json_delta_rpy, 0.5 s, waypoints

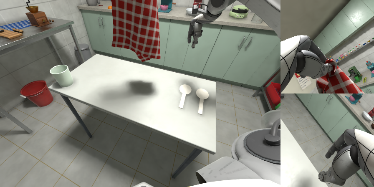R 609 -500 271, 0 0 -100, 94 -34 0, 23, tips 14 24 134, 16 78 136, 7 47 80, -11 43 72. L 659 -214 803, 74 -34 -58, -53 25 -81, 0, tips 20 -56 131, 16 -72 135, 7 -49 68, -11 -46 60. Head -21 45. Camera 130 -33 525, 65 -25 -71, -36 -93 0

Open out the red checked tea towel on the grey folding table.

{"right": {"position": {"x": 0.1, "y": 0.3, "z": 0.1}, "thumb": {"thumb_x": -0.4, "thumb_y": -0.5, "thumb_z": -0.2}, "index": {"index_x": -0.2, "index_y": 0.1, "index_z": 0.0}, "middle": {"middle_x": 0.2, "middle_y": 0.0, "middle_z": 0.4}, "ring": {"ring_x": 0.0, "ring_y": 0.0, "ring_z": -0.7}}, "left": {"position": {"x": 1.3, "y": 0.4, "z": -0.3}, "rotation": {"roll": -0.4, "pitch": -0.9, "yaw": 0.0}, "thumb": {"thumb_x": 4.0, "thumb_y": -32.0, "thumb_z": -22.0}, "index": {"index_x": 7.7, "index_y": 42.6, "index_z": -21.3}, "ring": {"ring_x": 0.0, "ring_y": 0.8, "ring_z": 0.6}}}
